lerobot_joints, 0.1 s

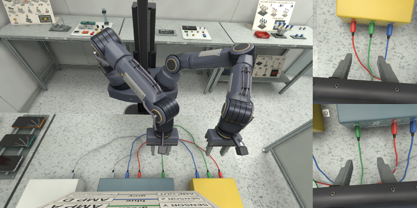R joints -35 58 1 59 -26 66 44, 570 99 930, 21 0 -98, 1 -100 0, 48. L joints 45 46 65 81 -66 76 25, 569 323 929, 21 1 -98, 1 -100 0, 50. Torso joints 452. Base. Camera 778 56 1490, -63 4 -77, 0 100 5
{"right_j1.pos": -35.3, "right_j2.pos": 58.5, "right_j3.pos": 0.8, "right_j4.pos": 58.6, "right_j5.pos": -26.2, "right_j6.pos": 66.5, "right_j7.pos": 44.1, "right_grip.pos": 43, "left_j1.pos": 44.7, "left_j2.pos": 45.8, "left_j3.pos": 65.0, "left_j4.pos": 80.7, "left_j5.pos": -65.5, "left_j6.pos": 75.5, "left_j7.pos": 24.8, "left_grip.pos": 46, "t1.pos": 452.5, "forward.pos": 0.0, "left.pos": 0.0, "turn_left.pos": 0.0}

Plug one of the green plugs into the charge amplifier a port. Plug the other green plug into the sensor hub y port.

{"right_j1.pos": -36.9, "right_j2.pos": 52.7, "right_j3.pos": 0.7, "right_j4.pos": 66.0, "right_j5.pos": -26.0, "right_j6.pos": 66.0, "right_j7.pos": 46.3, "right_grip.pos": 80, "left_j1.pos": 50.2, "left_j2.pos": 41.5, "left_j3.pos": 68.8, "left_j4.pos": 85.6, "left_j5.pos": -62.5, "left_j6.pos": 76.2, "left_j7.pos": 24.5, "left_grip.pos": 82, "t1.pos": 453.1, "forward.pos": 0.0, "left.pos": -0.1, "turn_left.pos": 0.0}
